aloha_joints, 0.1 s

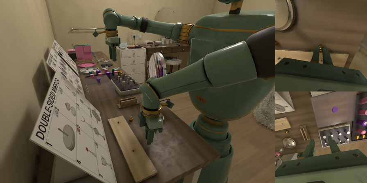R joints 115 65 -97 96 -123 119 -10, 493 -387 253, 0 0 -100, 3 -100 0, 45. L joints 107 14 -126 89 117 -66 79, 497 74 42, 0 0 -100, 16 99 0, 12. Torso joints 287. Camera 721 429 459, -39 -80 -45, -90 43 2
[1.862, 0.241, -2.199, 1.558, 2.037, -1.144, 1.386, 0.11, 2.005, 1.130, -1.686, 1.680, -2.150, 2.080, -0.181, 0.41, 0.287]

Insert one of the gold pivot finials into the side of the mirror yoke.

[1.962, 0.301, -2.192, 1.672, 2.086, -1.181, 1.449, 0.00, 2.006, 1.130, -1.686, 1.681, -2.151, 2.080, -0.180, 0.41, 0.287]
